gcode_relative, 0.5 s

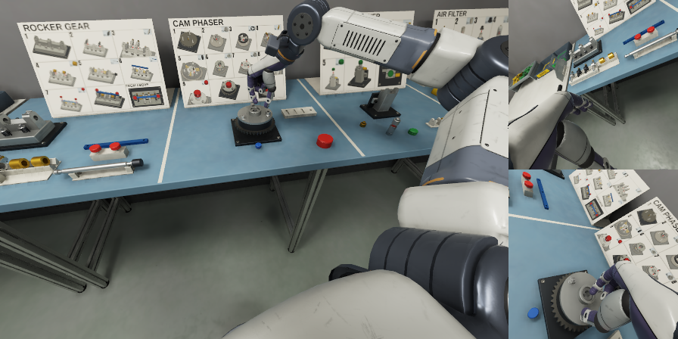R 572 -331 117, -1 -1 -100, 93 38 -1, 12, tips 15 27 124, 15 66 126, 6 43 74, -10 40 66, -22 39 59. L 399 400 164, 0 0 -100, -100 0 0, 96, tips 15 12 123, 21 -106 124, 4 -106 125, -13 -107 122, -28 -104 102. Base. Head -31 46. Camera 119 -41 384, 60 -35 -72, -51 -86 0

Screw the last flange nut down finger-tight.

T1 G91 G1 X-3.8 Y-11.8 Z-0.7 A-0.5 B0.1 C54.0 S12.5
